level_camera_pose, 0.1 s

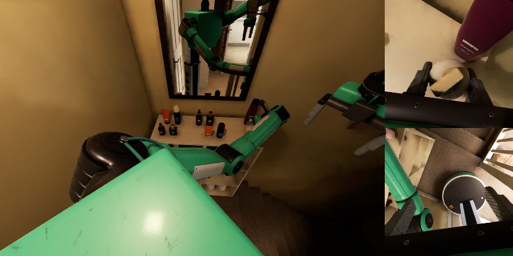R 369 265 234, 3 100 4, 53 2 -85, 110. L 383 593 624, -20 80 57, 95 1 33, 53. Camera 673, 0 72 70, 100 0 0
R592566309503600504553502415110 L596648406480580557595501533053

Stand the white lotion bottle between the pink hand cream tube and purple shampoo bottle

L597651406481580557595500531045
